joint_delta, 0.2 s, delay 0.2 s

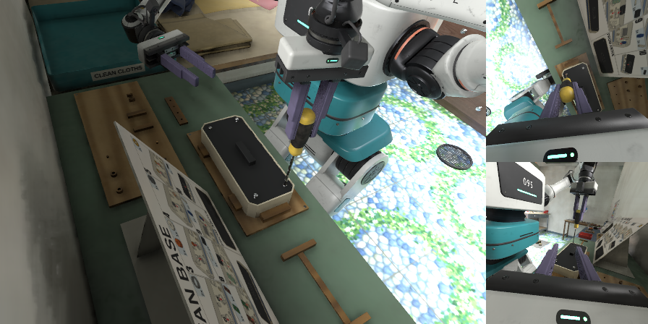R joints 74 69 -93 103 -8 69 74, 352 -123 145, -25 97 -7, 97 25 0, 44. L joints 146 47 -116 122 130 -87 136, 322 189 209, 0 -1 -100, 94 -34 0, 29. Torso joints 274. Base. Camera 672 467 583, -42 -52 -74, -83 55 9

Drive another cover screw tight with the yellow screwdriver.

R500499500499500500501499 L496502498505494505502472 B500500500
